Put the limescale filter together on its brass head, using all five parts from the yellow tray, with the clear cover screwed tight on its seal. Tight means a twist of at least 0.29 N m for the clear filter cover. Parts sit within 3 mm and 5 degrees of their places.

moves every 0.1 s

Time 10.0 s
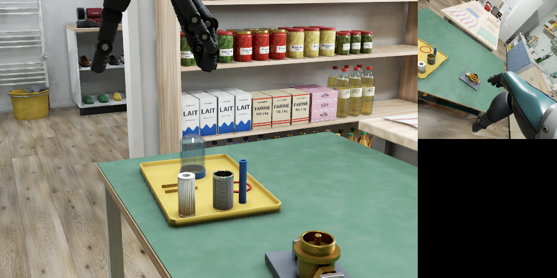C517 R484522384500600500597500524096t515488623i521606624m504606625r487607622l472604602e389486337

R499500501
B500502505
B500506517
B500512533
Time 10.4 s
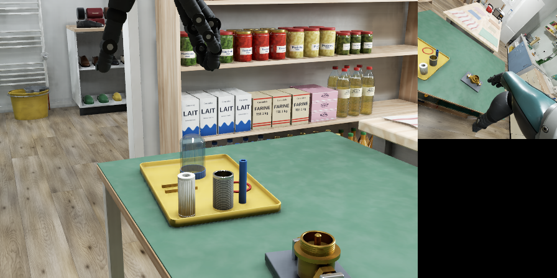C517 R485523388500600501596500527096t515488623i521606624m504606625r487607622l472604602e391486339

B499518548
B499523560
B498526567
R500499501 B498527570
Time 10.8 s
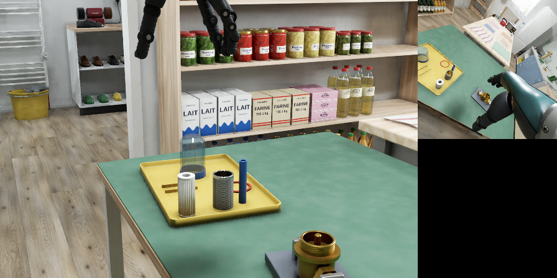C517 R491523420500600500590500544096t515488623i521606624m504606625r487607622l472604602e407486352

B498526569
B499523564
B499520554
B499515541
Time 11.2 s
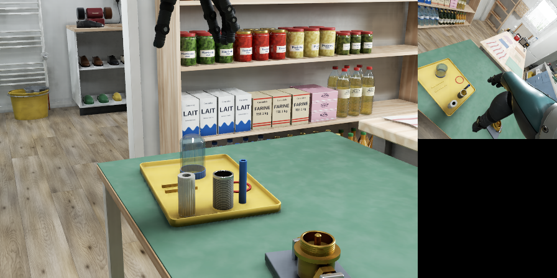C517 R492522449500600500581500558096t515488623i521606624m504606625r487607622l472604602e421486371

B499509526
hold
hold
hold
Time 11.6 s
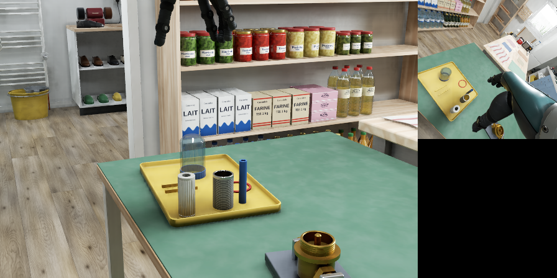C517 R491522456500600500579500562096t515488623i521606624m504606625r487607622l472604602e424486375

hold
hold
hold
Ri499500500m500492500r500498500
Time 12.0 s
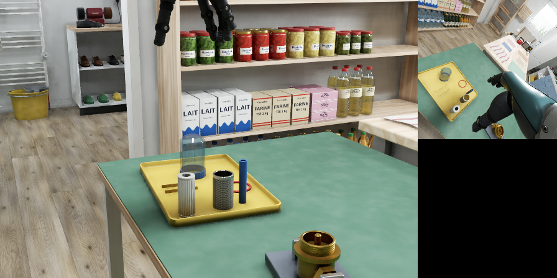C517 R491522456500600500579500562096t515488623i521606624m504606625r487607622l472604602e424486375

Ri497500500m500470494r500475500l501490505
Ri495500500m501448474r501445484l504460505
Ri495500500m502450454r502442458l507438483
Rm502472458r502464448l506450456
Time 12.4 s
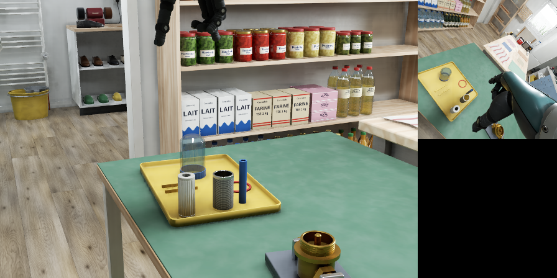C517 R491522456500600500579500562073t515488623i516605624m505547589r489544591l478548597e424486375

Rr501489464l503478457
Rr501499485l500499478
Rl500500494
Rl501500498
Rr500500499l501500498
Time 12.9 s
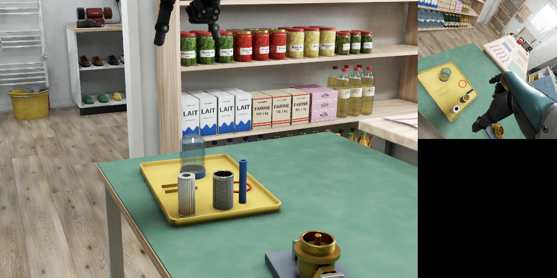C517 R491522456500600500579500562072t515488623i515605624m506544575r490540567l479539562e424486375

hold
Rl500500498
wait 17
R501499503500499500500
R504501507500498500500t500503501i500492502
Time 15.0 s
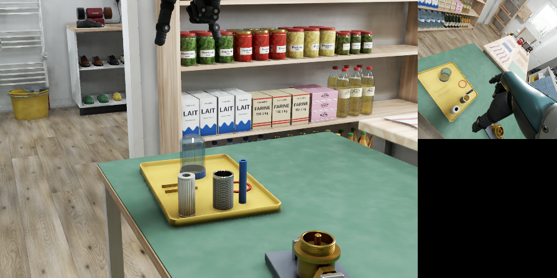C517 R492522457500600500578500563072t515488623i515605624m506544575r490540566l479539560e425486375

R507510513500493500500t500508502i500486502
R510520518500488500500t500511501i500484497
R513528522500485500500t500512500i500489493
R514531524500483500500t500509498i500494493
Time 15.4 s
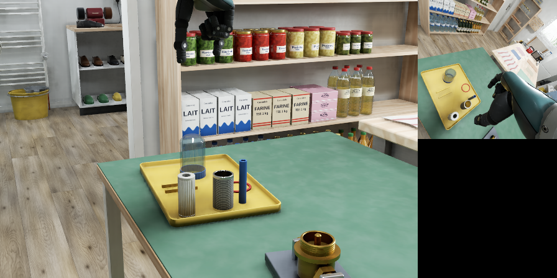C517 R497532464499600500565501576048t515501624i515586620m506544575r490540566l479539560e435492377

R514532524500482499500t500509493i500496493
R513531523500483499500t500506493i500497494e533532511
R511529522500484500500t500503494
R510528520500485500500t500503495i500500499e523515513
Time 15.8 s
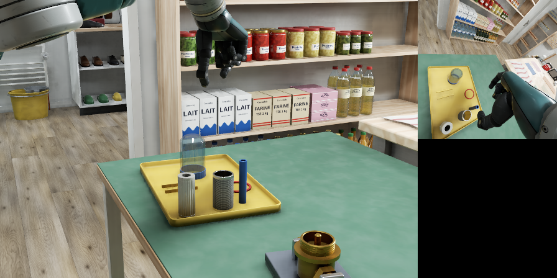C517 R503545474499600500544501590039t516509617i515582613m506544575r490540566l479539560e450505382

R511528519501485499500t500506499i501495500m500500498r500500499l500501499e516492516
R511528520501484499500t500502497i500499500m500500499r499500500
R511529521500484499500t500500497i500501500r500500501
R512530521500484500500m500500501r500500501
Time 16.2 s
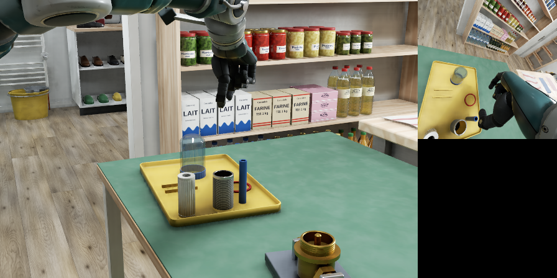C517 R508558482500600499522501598035t516512613i515581614m506544574r490540566l479539559e458500391

R511531521501484500500
R510531519501484500500
R508527516501485499500
R506521513501488499500
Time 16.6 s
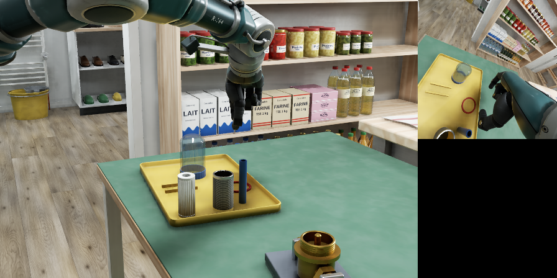C517 R513571490500600500499500600036t515512612i515582614m506544574r490540566l479539559e467499403

R504514508501492500500
R502509503500496500500
R500504501
hold
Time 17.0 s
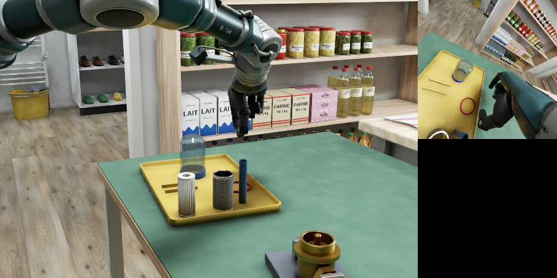C517 R514574492500600500493500600036t515512612i515582614m506544574r490540566l479539559e470501407

R498500500
R498500500
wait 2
R498499500
R497498500
hold
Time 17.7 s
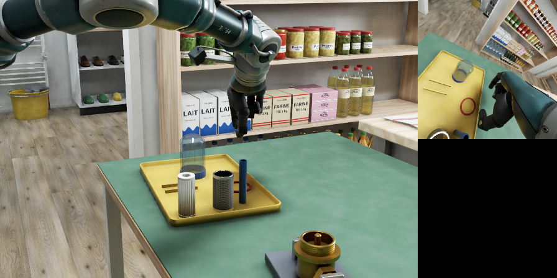C517 R514574492500600500493500600036t515512612i515582614m506544574r490540566l479539559e470501407

hold
hold
R498505499500502500500
R498513499500504500500
R499525498500508499500
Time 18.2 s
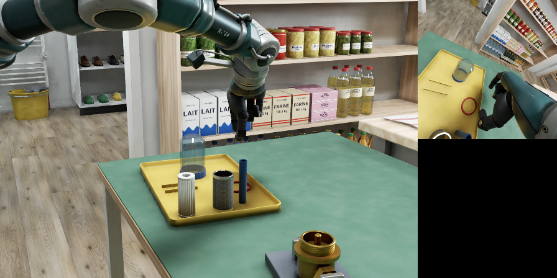C517 R514576491499600500495500600036t515512612i515582614m506544574r490540566l479539559e470501407

R499534497500512499500
R499538498500515500500
R499537499500514500500
R498533500500509499500
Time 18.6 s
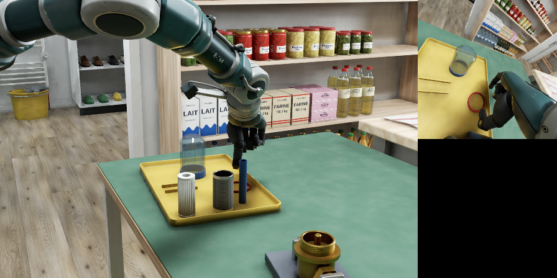C517 R514593490499600499516501599036t515512612i515582614m506544574r490540566l479539559e472504408

R498527500
R498517501e505508506
R499509501
R499504501
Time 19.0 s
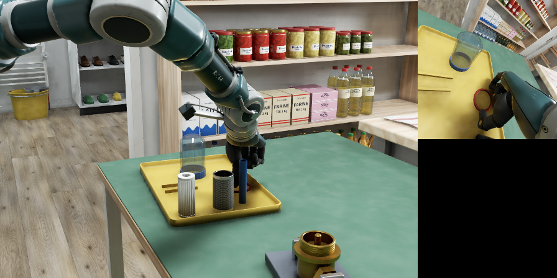C517 R514601490500600499519501598036t516512612i515582614m506544574r490540566l479539559e474506411

hold
hold
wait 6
R498500500
R498503500
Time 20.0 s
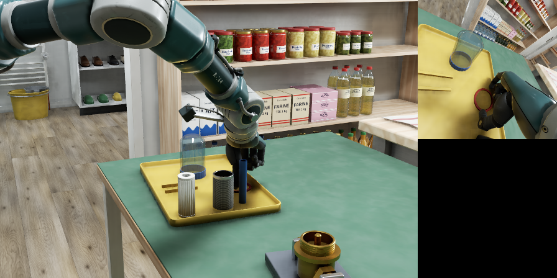C517 R514602491500600500519500598036t516512612i515582614m506544574r490540566l479539559e474506411

R498506500
R499506500
R499504500
R498503500
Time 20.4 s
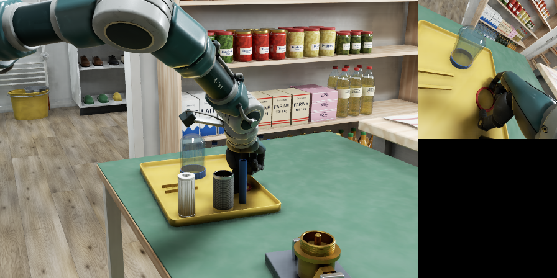C517 R514604491500600500519500598036t515512612i515582613m506544574r490540566l479539559e474508412

R498502500
hold
Rt501505494i501496494
R498501500
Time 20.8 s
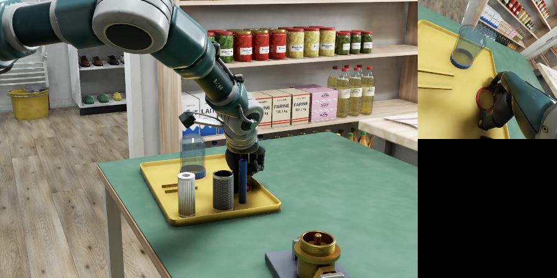C517 R514605491500600500519500598032t516514609i516580610m506544574r490540566l479539559e475508412

R499499500t500504496i500496496
Rt499500502i500497501r500500499
R498499500t498502503i500494501m500500497r500500497l500500498
R498500500t499502502
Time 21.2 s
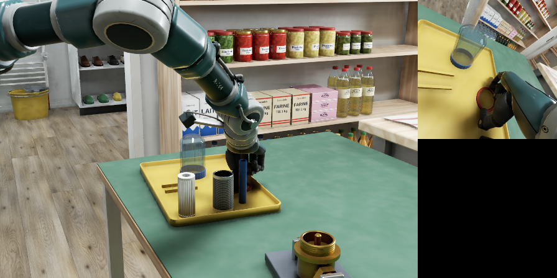C517 R514605491500600500519500598033t515514610i515579610m506544573r490540564l478540558e475508412

R498501500t500505498i500495498m500500497r500500497l501500497
Rt501505498i501496498m500500497r500500497
Rm500500497r500500497l501501498
Rm500500497r500500497l500500498
hold
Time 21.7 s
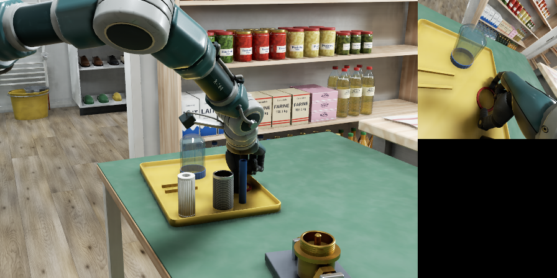C517 R514605491500600499519500598033t515514609i516580609m506544568r490540561l479540555e475508412

Rm500500497r500501498l500500498
hold
R499498500
R499495500m500501498r500501499l500501499
R499489501
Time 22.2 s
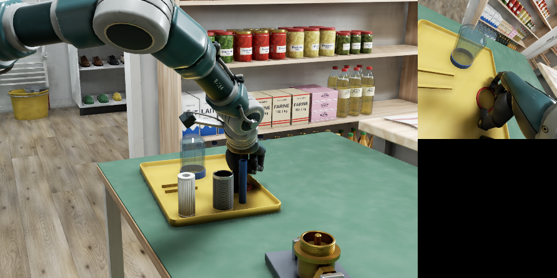C517 R514605490500600499519501598033t516514609i516580609m506544565r490541558l479540553e474508412

R498481501
R498472501
R497462501r499501499
R499455497500502500500
